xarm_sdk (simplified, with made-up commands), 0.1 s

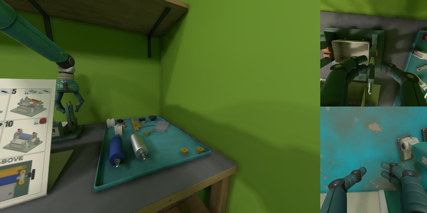R -83 -337 347, 0 0 -100, 34 94 0, 33, tips 0 -26 146, 12 24 147, -12 24 147. L 211 767 927, -4 2 -100, 95 -32 -5, 31, tips 0 25 145, 12 -23 147, -12 -23 147. Base. Head 46 11. Camera 170 67 1046, 68 70 -19, 72 -70 0
right.set_servo_cartesian([-82.7, -336.6, 346.6, 180.0, 0.1, 160.0])
right.set_gripper_position(221)
right.move_thumb(0.0, -25.5, 145.6)
right.move_index(11.5, 24.3, 146.6)
right.move_middle(-11.5, 24.3, 146.6)
left.set_servo_cartesian([211.1, 766.8, 927.5, -177.4, -0.2, 71.6])
left.set_gripper_position(208)
left.move_thumb(0.0, 24.5, 145.2)
left.move_index(11.5, -23.4, 146.8)
left.move_middle(-11.5, -23.5, 146.9)
base.move(0.0, 0.0, 0.0)
head.move(45.9, 11.0)

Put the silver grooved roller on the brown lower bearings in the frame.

right.set_servo_cartesian([-82.9, -336.4, 346.7, 180.0, 0.1, 160.0])
right.set_gripper_position(224)
right.move_thumb(0.0, -25.8, 145.7)
right.move_index(11.5, 24.5, 147.1)
right.move_middle(-11.5, 24.5, 147.1)
left.set_servo_cartesian([211.1, 765.4, 954.5, -177.3, -0.1, 71.6])
left.set_gripper_position(205)
left.move_thumb(0.0, 24.6, 145.2)
left.move_index(11.5, -24.1, 146.8)
left.move_middle(-11.5, -24.2, 146.9)
base.move(-0.1, 0.0, 0.0)
head.move(45.9, 10.9)
